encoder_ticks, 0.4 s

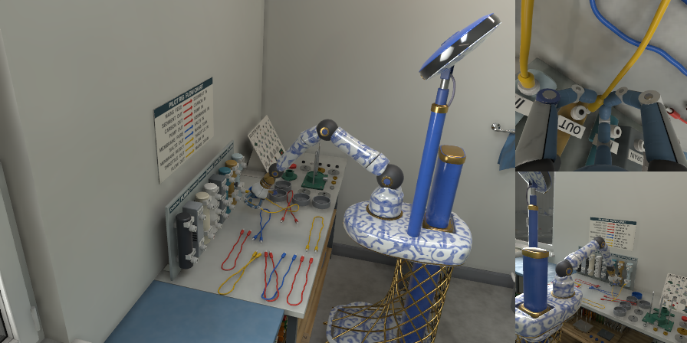R joints 12 56 8 88 -16 5 -93, 713 -62 64, 54 0 -84, -14 99 -9, 7, tips 0 -15 133, 8 7 131, -3 9 131. Torso joints 593. Base. Camera 150 1779 1158, 25 -87 -43, -96 -28 2
2190,2684,2140,3045,1861,2101,987,7,0,-15,133,8,7,131,-3,9,131,593,0,0,2048

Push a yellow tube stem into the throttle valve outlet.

2186,2705,2142,2996,1896,2127,1028,6,0,5,119,-11,-6,113,14,-8,112,593,0,0,2048
